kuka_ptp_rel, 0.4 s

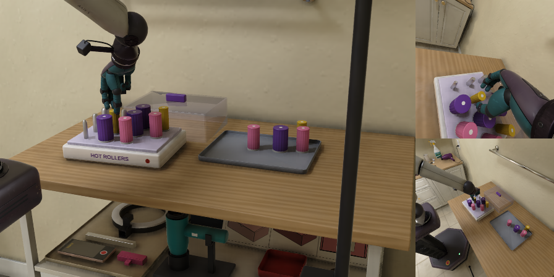R joints 18 20 -10 107 52 53 -104, 487 -81 121, -1 2 -100, 71 71 1, 35, tips 15 22 124, 24 72 125, 7 72 125, -10 40 66, -21 39 59. Torso joints 595. Base. Camera -653 -699 488, 90 29 -34, 30 -95 -2

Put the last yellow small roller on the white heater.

PTP_REL {A1 3.43, A2 2.96, A3 -3.07, A4 -8.46, A5 -1.03, A6 2.56, A7 6.90}
GRIP(34.7)
